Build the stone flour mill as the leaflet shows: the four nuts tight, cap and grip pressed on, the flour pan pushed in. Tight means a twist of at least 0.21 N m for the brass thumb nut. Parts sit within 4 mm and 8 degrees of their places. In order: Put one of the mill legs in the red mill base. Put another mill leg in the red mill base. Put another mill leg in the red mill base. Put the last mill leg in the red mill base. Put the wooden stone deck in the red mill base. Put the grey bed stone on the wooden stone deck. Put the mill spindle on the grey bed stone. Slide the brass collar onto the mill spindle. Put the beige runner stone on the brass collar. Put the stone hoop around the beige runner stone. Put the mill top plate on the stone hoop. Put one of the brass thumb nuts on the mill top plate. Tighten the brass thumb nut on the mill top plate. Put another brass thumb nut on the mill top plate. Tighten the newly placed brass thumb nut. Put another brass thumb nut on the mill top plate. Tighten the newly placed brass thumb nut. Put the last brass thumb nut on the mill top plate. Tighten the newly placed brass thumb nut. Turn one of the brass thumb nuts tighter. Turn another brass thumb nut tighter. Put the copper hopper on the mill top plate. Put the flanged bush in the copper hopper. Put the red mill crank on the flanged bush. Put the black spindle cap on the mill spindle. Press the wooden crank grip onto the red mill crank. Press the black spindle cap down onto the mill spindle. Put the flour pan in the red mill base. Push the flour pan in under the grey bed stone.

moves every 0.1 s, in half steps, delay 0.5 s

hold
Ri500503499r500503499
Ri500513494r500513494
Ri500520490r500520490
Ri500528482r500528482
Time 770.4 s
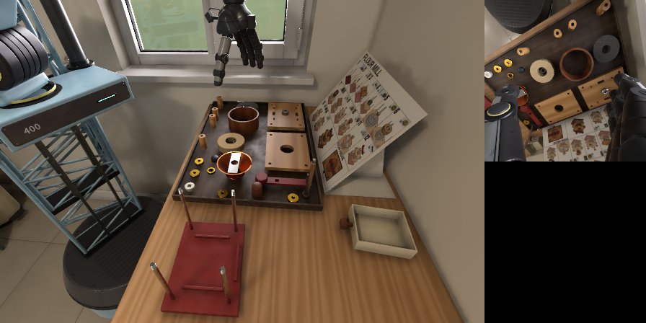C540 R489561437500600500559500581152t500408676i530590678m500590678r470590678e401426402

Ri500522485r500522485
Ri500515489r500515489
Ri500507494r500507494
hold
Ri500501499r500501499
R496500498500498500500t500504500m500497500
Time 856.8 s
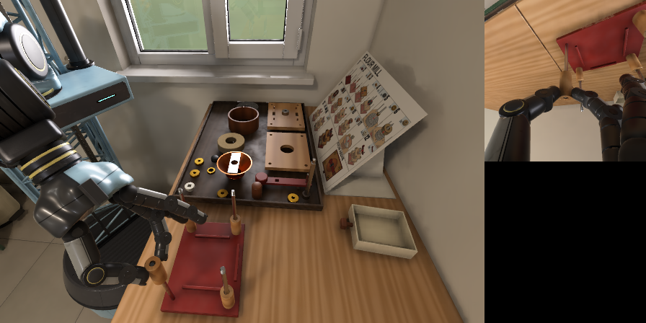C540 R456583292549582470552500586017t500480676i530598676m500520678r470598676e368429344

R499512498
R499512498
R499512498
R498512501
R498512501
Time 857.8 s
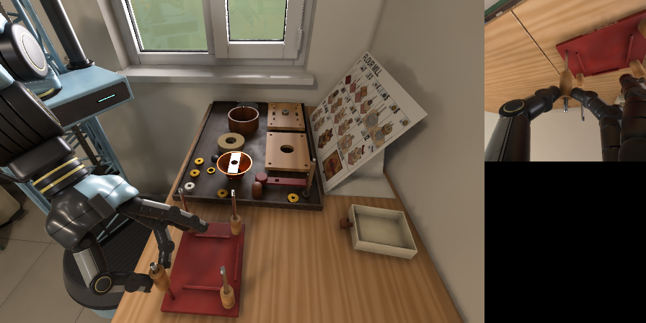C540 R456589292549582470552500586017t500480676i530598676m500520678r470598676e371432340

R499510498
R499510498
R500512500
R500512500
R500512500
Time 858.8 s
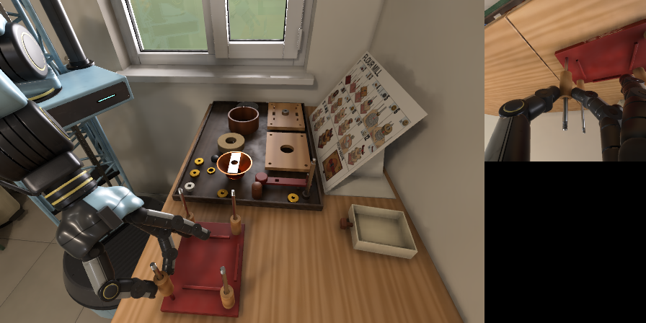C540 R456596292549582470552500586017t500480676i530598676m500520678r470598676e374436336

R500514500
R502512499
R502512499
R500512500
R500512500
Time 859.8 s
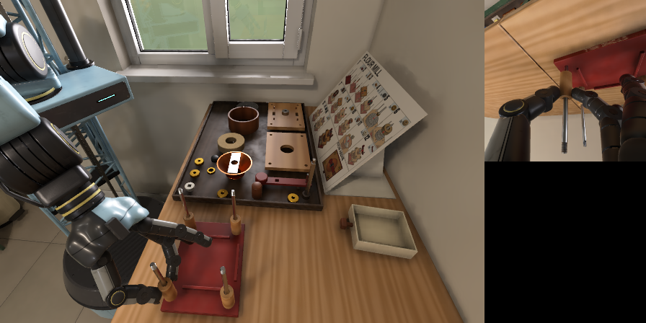C540 R456602292549582470552500586017t500480676i530598676m500520678r470598676e378440332

R498510501
R498512501
hold
R498504501
R500500500
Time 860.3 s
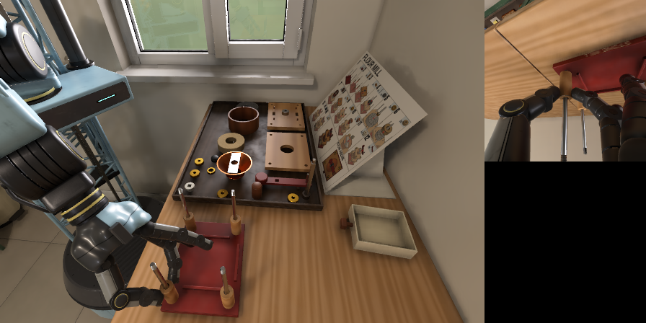C540 R456605292549582470552500586017t500480676i530598676m500520678r470598676e379442330

hold
hold
hold
hold
hold
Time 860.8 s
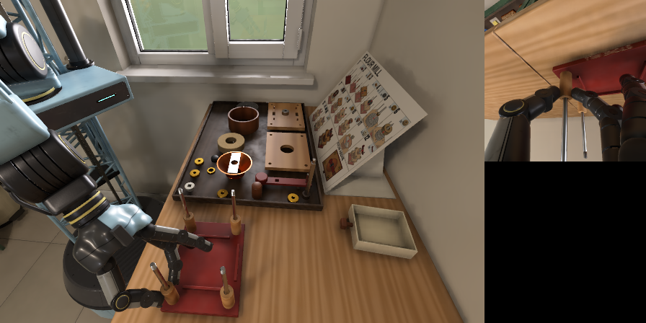C540 R456607292550582470552500586016t500480676i530598676m500519678r470598676e380443329

Rt500507498i500500499m500486495r500500499
Rt500488506i500498500m500507504r500498500
Rt500461508i500496501m500531508r500496501
Rt500439503i500494502m500564502r500494502
Rt500443497i500495502m500561497r500495502
Rt500458493m500540494
Rt500477493m500519494
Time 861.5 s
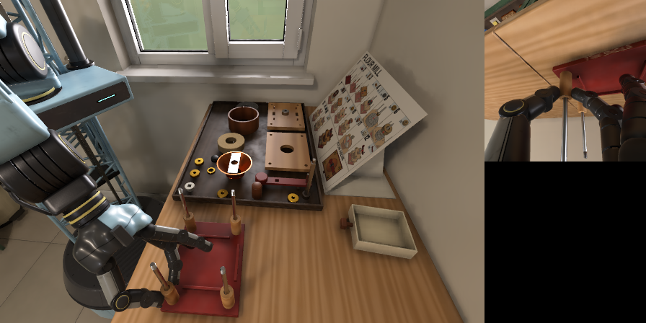C540 R456607292549582470552500586017t500479676i530597676m500519678r470597676e380443329

hold
hold
R494492502t500501499i500496501m500497500r500496501
R487480506t500505499i500492500m500493500r500492500
R475460510t500509499i500489500m500490500r500489500
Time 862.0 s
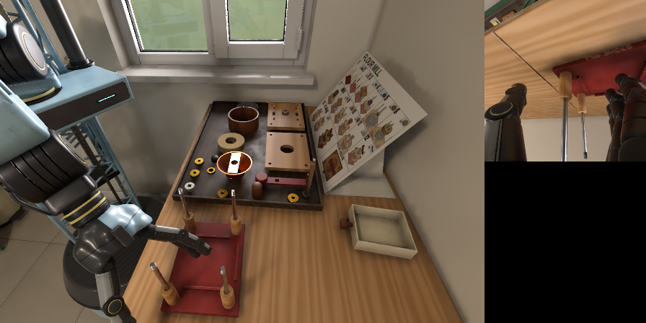C540 R456607292549582470552500586147t500415679i530591678m500585680r470591678e380443329

R469442515t500510500i500489500m500490500r500489500
R472422513t500509500i500490500m500490500r500490500
R480408511t500508500i500490500m500489500r500490500
R488400507t500507500i500489500m500489500r500489500
R494398508t500506500i500489500m500489500r500489500
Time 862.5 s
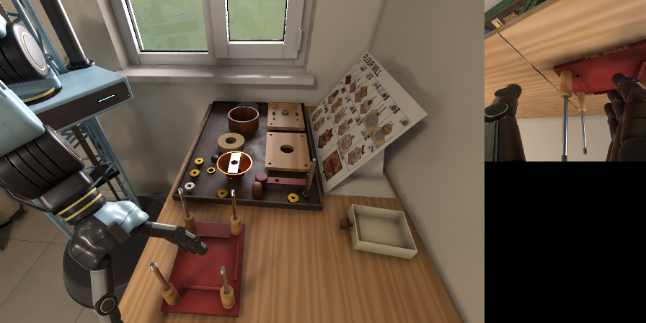C540 R454604293549582470552500586148t500413676i530585678m500584678r470585678e379442330

R500400513t500507499i500488500m500489500r500489500
R506408521501498502500t500507499i500488500m500488500r500489500
R521438542502496506500t500508499i500488500m500488500r500488500
R535472562503494507500t500509500i500489500m500488500r500488500
R544494573505492509500t500510500i500489500m500489500r500488500
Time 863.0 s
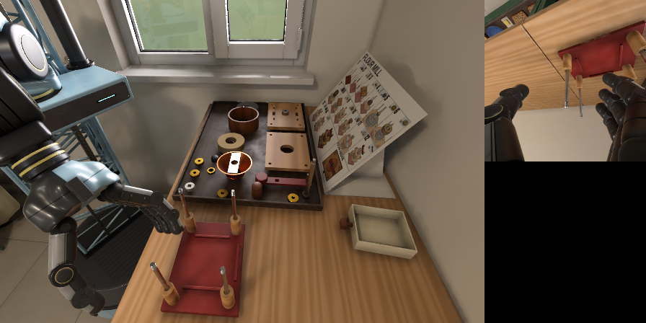C540 R448582296549582470552500586120t500425677i530568678m500568678r470568678e365428345

R541498570503494507500t500510500i500489500m500488500r500489500
R537500568503494507500t500511500i500488500m500488500r500489500e530494530
R542502574502494509500t500511500i500488500m500488500r500488500e527498524
R546504579503494510500t500510500i500495500m500495500r500495500e528500521
R546504589503492510500t500511500i500495500m500496500r500495500
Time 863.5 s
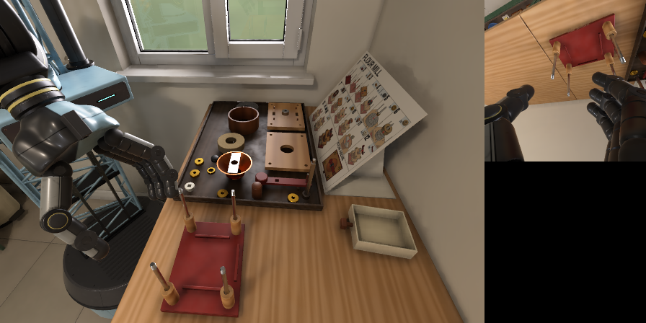C540 R453567306547584473549501587092t500435676i530551678m500551678r470551678e358419363

R546504594506492511500t500511500m500498500r500497500
R546504594504492512500t500512500
R546506589504492512500t500502500i500497500m500497500r500497500
R549506589503492510500t500501500i500499500m500499500r500499500
R546506589505492509500t500502500
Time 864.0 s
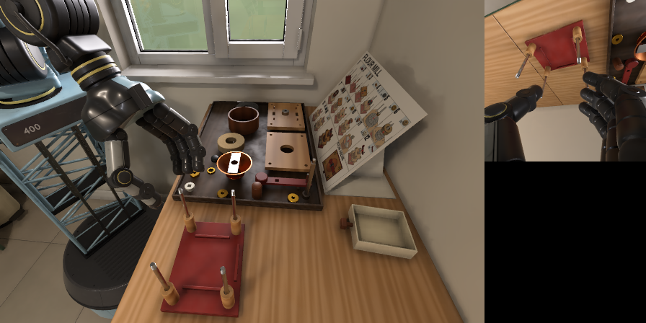C540 R463567325541588477544502590064t500450676i530537678m500537678r470537678e366418372

R545504590505492509500
R545504590506492511500t500507499i500498499m500497499r500497499
R546508591504492512500t500502500i500501500m500501500r500501500
R546510591503492510500t500502500m500501500r500501500
R547510593503492510500
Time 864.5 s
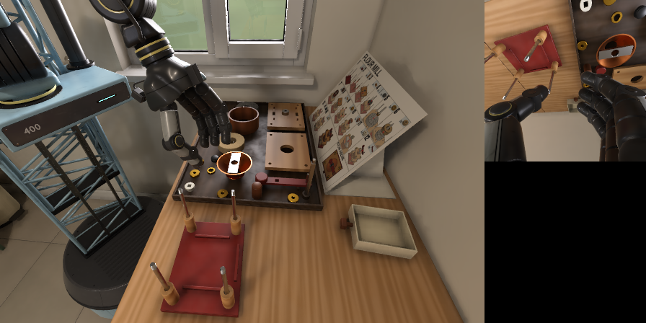C540 R475568348534592482538504593052t500458676i530534678m500534678r470534678e374418377

R549510595505492509500
R547510593506492511500
R547506593506492511500
R546502591503492510500
R546502591503494510500
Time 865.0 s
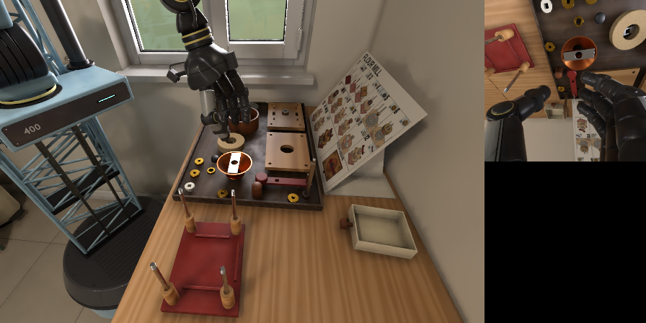C540 R486570372526596488531504595048t500463676i530534678m500534678r470534678e385421378

R548504590503494510500
R549506589505492509500
R549506589505492509500
R548504590505492509500
R546504589503492510500
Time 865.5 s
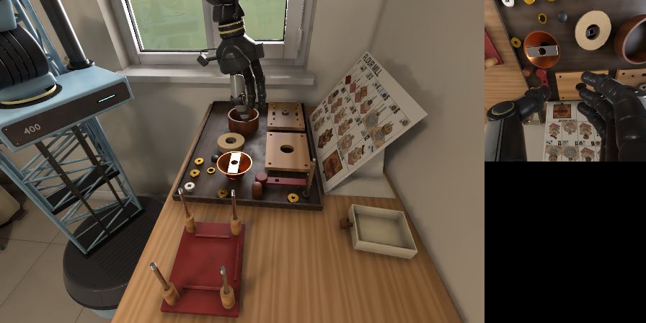C540 R498572396517598492524503597048t500463676i530534678m500534678r470534678e400428379

R545504590503492510500
R546512589505492509500
R552520586505494509500
R553534581503496507500e572564529
R550546578503496503500e568566533
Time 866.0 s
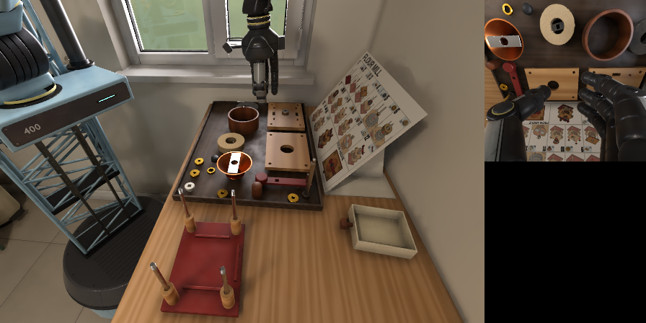C540 R511573419509600496518502598048t500463676i530534678m500534678r470534678e416437383

R544558570
R541566560
R539566551
R535562543502500499500
R527544533
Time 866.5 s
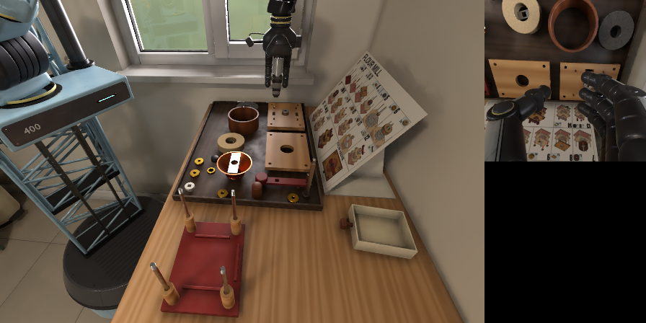C540 R523578441500600499512501599048t500463676i530534678m500534678r470534678e434451390

R518528519
R508512506
hold
R500500500
hold
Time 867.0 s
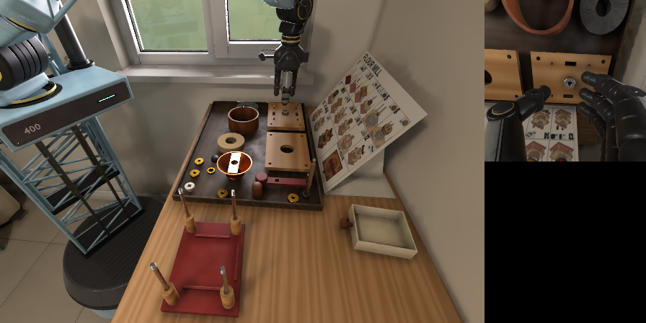C540 R533594456499600500511500599048t500463676i530534678m500534678r470534678e448468400

hold
R499504498
R500508497
R500516497
R502522499
R500530500503500500500
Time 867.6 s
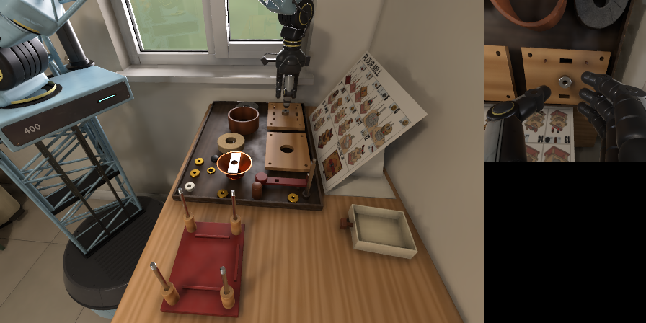C540 R535597458500600500511500599048t500463676i530534678m500534678r470534678e451471402

R500534500504500499500
R502530499
R500524500
R500516500502500499500
R502512499
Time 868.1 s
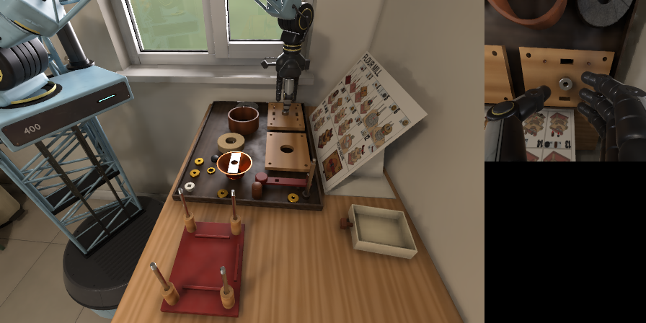C540 R536601457500600500511500599048t500463676i530534678m500534678r470534678e452473402

hold
hold
hold
hold
hold
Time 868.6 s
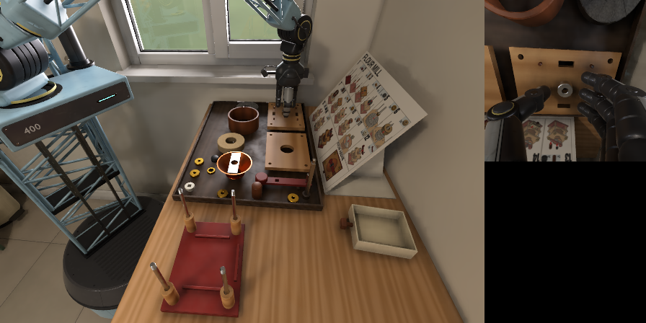C540 R536607457501600503511497599048t500463676i530534678m500534678r470534678e454476401

hold
R497500500
hold
R499502498
R500504500
R499506498
R499504498
R499502498
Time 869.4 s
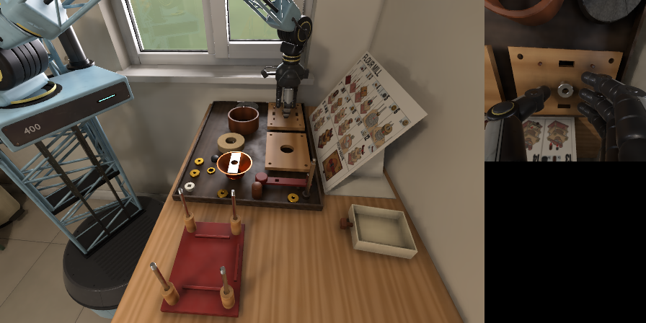C540 R536608457501600503511497599048t500463676i530534678m500534678r470534678e454477401

R500502500
R500504500
R499504498
R500500500
hold
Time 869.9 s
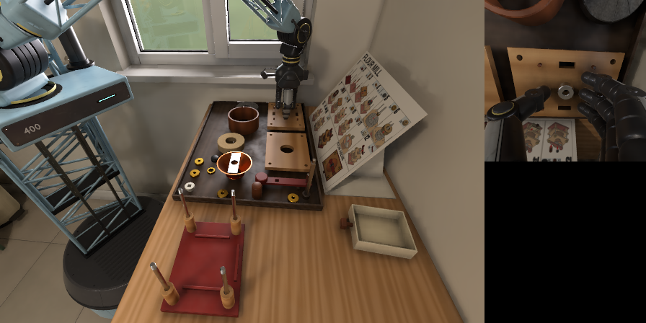C540 R536609457501600503511497599048t500463676i530534678m500534678r470534678e454477401

R500500500
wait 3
Rt500502500i500498500m500498500r500498500
R498500501t500505500i500495500m500495500r500495500
hold
Rt500505500i500495500m500495500r500495500
Rt500505500i500495500m500495500r500495500
Rt500505500i500495500m500495500r500495500
Rt500505500i500495500m500495500r500495500
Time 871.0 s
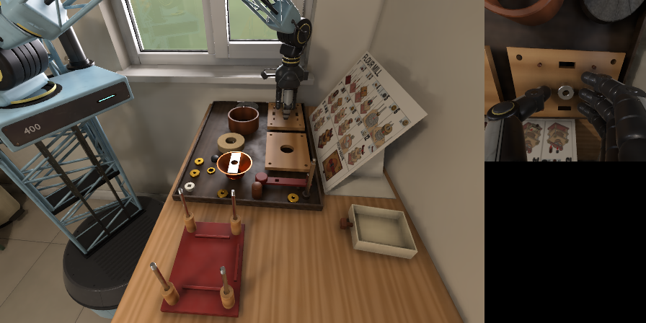C540 R536609457501600503511497599046t500464676i530534678m500534678r470534678e454477401

Rt500505500i500495500m500495500r500495500
Rt500505500i500495500m500495500r500495500
Rt500505500i500495500m500501500r500495500
Rt500501500i500495500m500501500r500495500
Rt500499500i500495500r500495500
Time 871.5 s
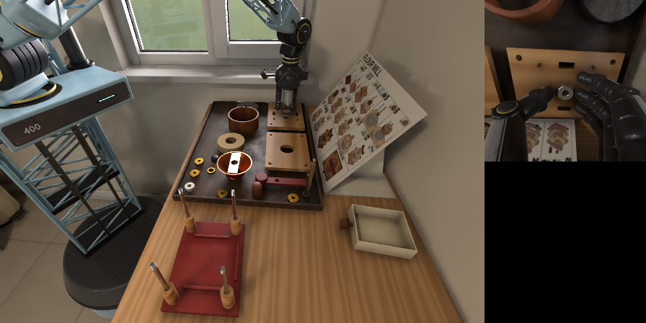C540 R536609457501600503511497599032t500471676i530526678m500526678r470526678e454477401

Rt500499500i500495500r500495500
Ri500495500r500495500
Ri500495500r500495500
Ri500495500r500495500
Ri500495500r500495500
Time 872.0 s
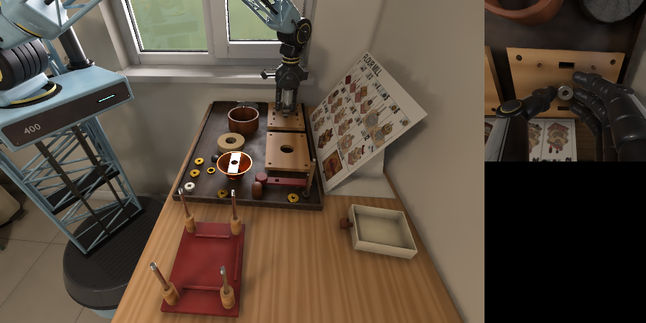C540 R536609457501600503511497599027t500475676i530519678m500525678r470519678e454477401

Ri500495500r500495500
Rt500504499i500498499m500497499r500498499
Rt500513495i500495497m500492497r500495497
Rt500522491i500492495m500488496r500492495
Rt500523491i500491496m500487496r500491496
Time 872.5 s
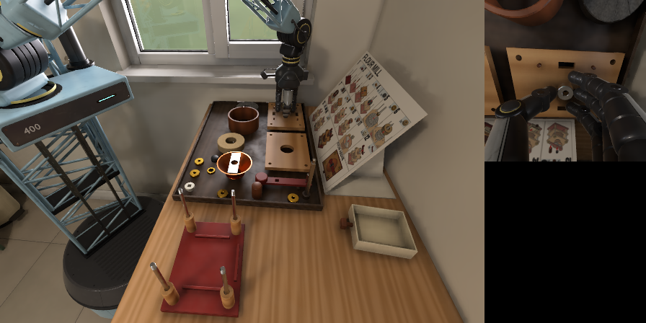C540 R536609457501600503511497599028t500474676i530512678m500525678r470512678e454477401

Rt500520492m500485495
Rt500517493i500496499m500481495
Rm500478494r500498500
Ri500498500r500498500
Rm500477493
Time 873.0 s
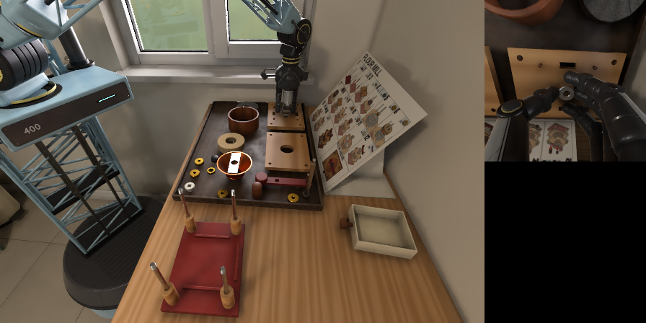C540 R536609457501600503511497599023t500479674i530504675m500526678r470504675e454477401

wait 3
R500496500
R500492500
R499488498
R499488498t500512496i500499500m500476492
R499494496t500509496m500490497
R502492499t500510496m500489497
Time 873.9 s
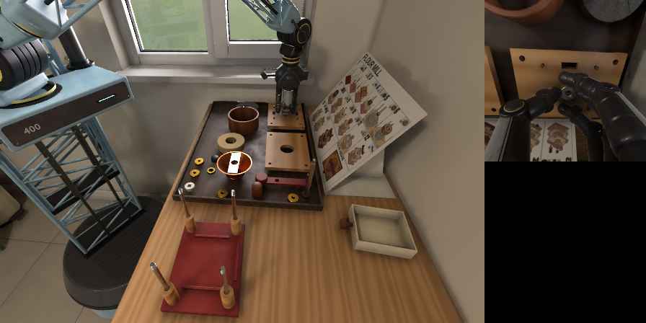C540 R536609457501600503511497599022t500483674i530498673m500528679r470497673e454477401

Rt500511495r500499500
hold
Rt500506498i500499500m500493498r500498500
Rt500507498i500498500m500492498
Rt500507497m500491497
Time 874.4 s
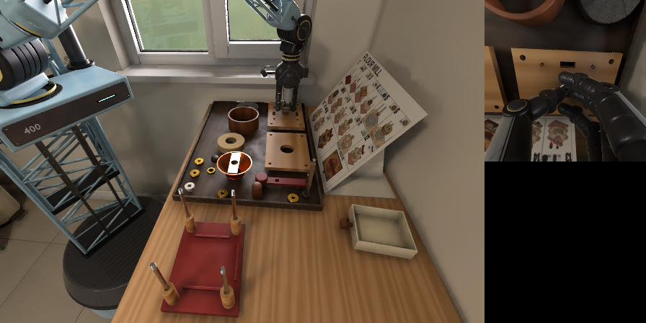C540 R536607457501600503511497599007t500489672i530497673m500519677r470497673e453476401

Rt500508497i500499499m500490497r500499499
hold
Rm500489497
hold
R500494500500502500500t500496503i500512506m500499501r500512506
R500490500500504500500t500460513i500543512m500530506r500543512
R500480500497510500500t500426509i500574509m500557504r500574509
R500472500496518501500t500430506i500567503m500566499r500567503
R500468500496524501500t500448496i500546497r500546497
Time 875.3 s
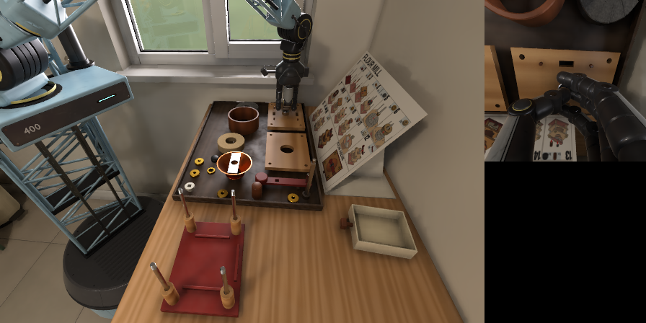C540 R536606457501600503511497599000t500497670i530495672m500514677r470495672e453476401

R499474498497526503500t500469493i500529493m500524494r500529493
R499486498498528501500t500482494
R500494500500528500500m500503499r500510497
R500498500500530500500
R500498500500530500500t500497499
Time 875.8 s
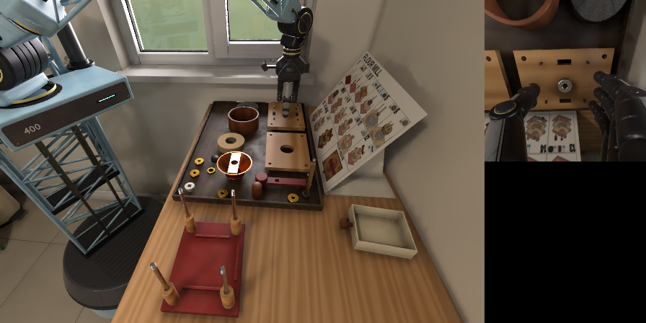C540 R536601457501600501521499598113t500434682i530565684m500571682r470564684e452473403

R500500500500528500500t500499500
R500498500500528500500
R497498500500528500500t500501500
R499500498500528500500t500501500
R497500500500528500500
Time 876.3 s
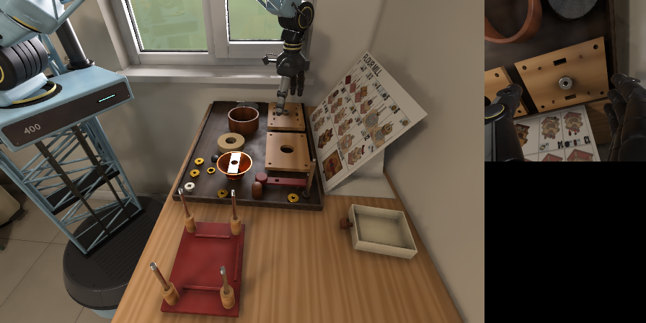C540 R536599457500600500545500589150t500412676i530585678m500586678r470586678e450471406

R499500498500530500500
R499500498500530500500
R500500500500528500500
R500498500500528500500
R500498500500528500500
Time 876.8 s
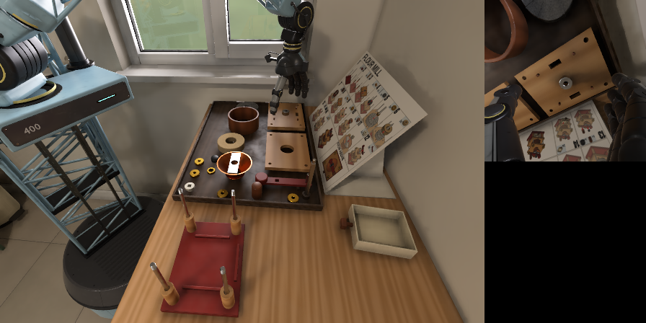C540 R536599457500600500566500575150t500412676i530586678m500586678r470586678e449469409

R500498500500528500500
R499500498500528500500
R498500501500530500500
R497500500500530500500
R500500500500528500500
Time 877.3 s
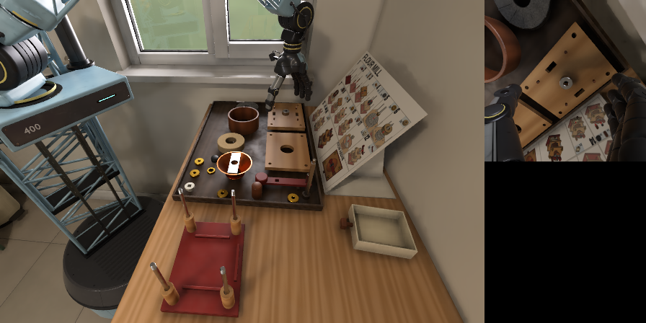C540 R536599457500600500584500555150t500412676i530586678m500586678r470586678e448468412

R500498500500528500500
R500498500500528500500
R498500501500528500500
R499508498500528500500
R499518498500530500500
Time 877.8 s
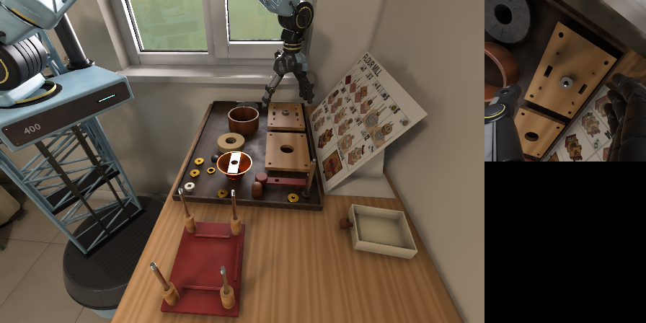C540 R535599457500600500595500531150t500412676i530586678m500586678r470586678e447467415

R497528500500528500500
R498536501500524500500
R498532501500516500500
R500522500500510500500
R500510500499506498500
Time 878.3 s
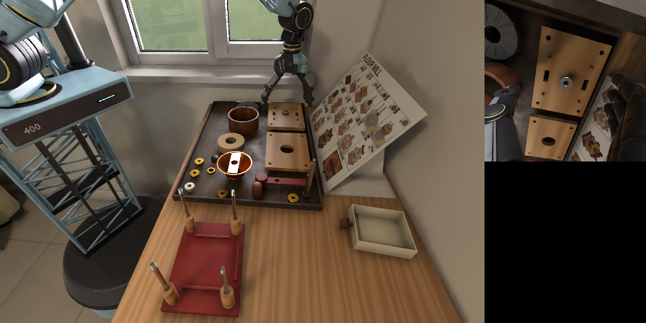C540 R536600457500600500600500506150t500412676i530586678m500586678r470586678e447467418

hold
R500500500500500500500
hold
hold
hold
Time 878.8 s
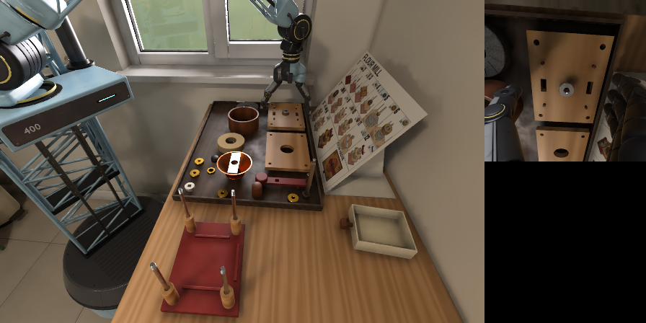C540 R535607458500600500599500489150t500412676i530586678m500586678r470586678e448470421

hold
R500504500
R499506498
R499508498
R502504499
R500504500
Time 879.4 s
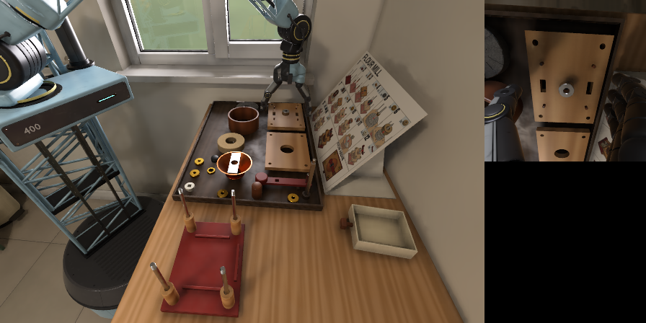C540 R535607458500600500599500489150t500412676i530586678m500586678r470586678e449470422

hold
R499502498
R500502500
R500504500
hold
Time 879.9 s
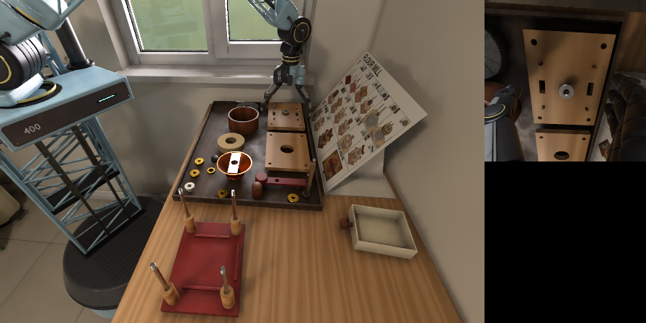C540 R536609457500600500599500489150t500412676i530586678m500586678r470586678e449471422

R500502500
R498502501
R498504501
R499504498
hold
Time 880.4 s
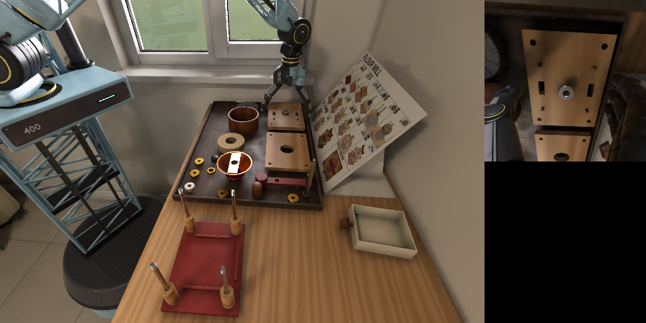C540 R536610457500600500599500489150t500412676i530586678m500586678r470586678e449472422

R500504497
R499504498
hold
R500502500
R501502502
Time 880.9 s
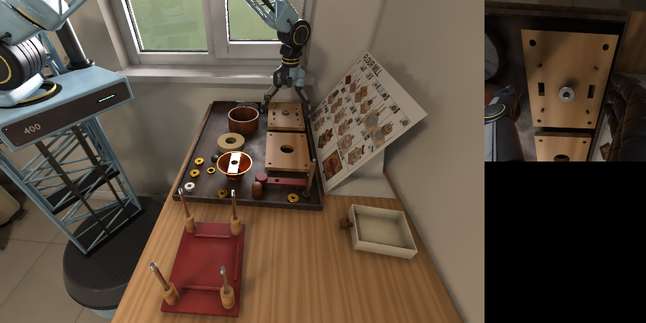C540 R535610457500600500599500489150t500412676i530586678m500586678r470586678e450472422

R500504503
R498504501
R499504498
R500504500
hold
